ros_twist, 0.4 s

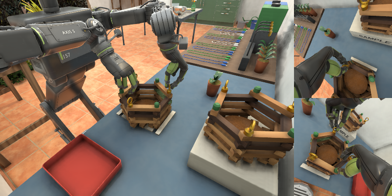R 409 -23 148, -1 0 -100, 100 1 -1, 34, tips 15 23 124, 24 71 126, 6 72 125, -10 40 66, -21 39 60. L 547 77 153, -18 -29 -94, -51 -79 34, 8, tips 15 -34 125, 23 -52 125, 6 -62 124, -9 -41 56, -22 -40 52. Base. Camera 758 -378 482, -46 64 -62, 83 56 -3

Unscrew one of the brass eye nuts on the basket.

right_twist: {linear: {x: 0.000, y: 0.000, z: 0.000}, angular: {x: 0.00, y: 0.00, z: 0.00}}
right_gripper: {position: 0.036}
right_thumb: {thumb_x: 0.000, thumb_y: 0.000, thumb_z: 0.000}
right_index: {index_x: 0.000, index_y: 0.000, index_z: 0.000}
right_middle: {middle_x: 0.000, middle_y: 0.000, middle_z: 0.000}
right_ring: {ring_x: 0.000, ring_y: 0.000, ring_z: 0.000}
right_little: {little_x: 0.000, little_y: 0.000, little_z: 0.000}
left_twist: {linear: {x: -0.001, y: 0.001, z: 0.000}, angular: {x: 0.00, y: 0.00, z: 0.00}}
left_gripper: {position: 0.052}
left_thumb: {thumb_x: 0.000, thumb_y: 0.049, thumb_z: -0.001}
left_index: {index_x: 0.001, index_y: -0.060, index_z: 0.001}
left_middle: {middle_x: 0.000, middle_y: -0.040, middle_z: 0.003}
left_ring: {ring_x: -0.003, ring_y: 0.004, ring_z: 0.020}
left_little: {little_x: 0.000, little_y: 0.003, little_z: 0.018}
cmd_vel: {linear: {x: 0.000, y: 0.000}, angular: {z: 0.000}}
